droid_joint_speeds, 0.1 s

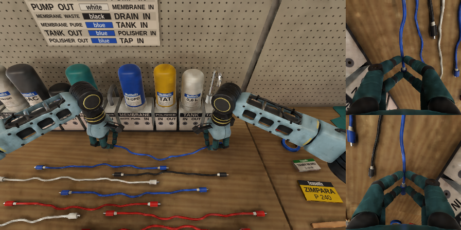R joints 68 39 -74 98 73 -94 39, 482 -151 67, 0 -2 -100, 95 31 0, 2, tips 19 -7 132, 19 11 132, -19 11 131, -19 -11 131. L joints 66 52 -71 99 75 -93 27, 487 243 69, 0 2 -100, -95 31 1, 1, tips 19 7 133, 19 -10 133, -19 -6 129, -19 7 129. Torso joints 706. Base. Head 0 45. Camera 136 1 568, 71 0 -71, 0 -100 0

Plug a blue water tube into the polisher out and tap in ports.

[-0.15, -0.02, -0.07, -0.11, -0.11, 0.18, -0.08, 1.00, 0.000, 0.000, 0.000, 0.000, 0.000, 0.000, 0.000, 0.000, 0.000, 0.000, 0.000, 0.000, -0.15, -0.05, -0.05, -0.10, -0.09, 0.18, -0.05, 1.00, 0.000, 0.000, 0.000, 0.000, 0.010, -0.005, 0.000, 0.014, -0.005, 0.000, -0.010, -0.005, 0.000, 0.000, 0.000, 0.00, 0.00, 0.00]
